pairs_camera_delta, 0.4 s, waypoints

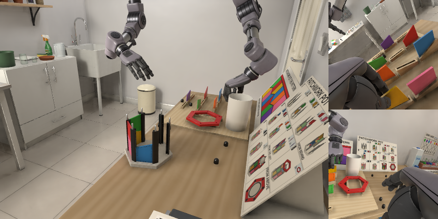R -90 -156 986, 45 83 34, 45 12 -88, 96, tips 15 -12 123, 26 105 124, 5 106 125, -16 106 122, -40 102 103. L 315 -41 994, -2 92 39, 92 17 -35, 0, tips 15 -40 124, 21 -54 125, 5 -54 125, -12 -42 57, -28 -40 52. Base. Camera 426, 2 -92 -39

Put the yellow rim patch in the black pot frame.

R: position x=+0 y=+0 z=+0 thumb thumb_x=+0 thumb_y=+0 thumb_z=+0 index index_x=+0 index_y=+0 index_z=+0 middle middle_x=+0 middle_y=+0 middle_z=+0 ring ring_x=+0 ring_y=+0 ring_z=+0 | L: position x=+1 y=-27 z=-11 rotation rx=+0.1 ry=+0.0 rz=+0.1 grip=+1 thumb thumb_x=+1 thumb_y=-15 thumb_z=-6 index index_x=-1 index_y=+8 index_z=-3 middle middle_x=+0 middle_y=+8 middle_z=-4 ring ring_x=+0 ring_y=-1 ring_z=-1 little little_x=+0 little_y=-1 little_z=-1 | base forward=+0 left=+0 turn_left=+0.0
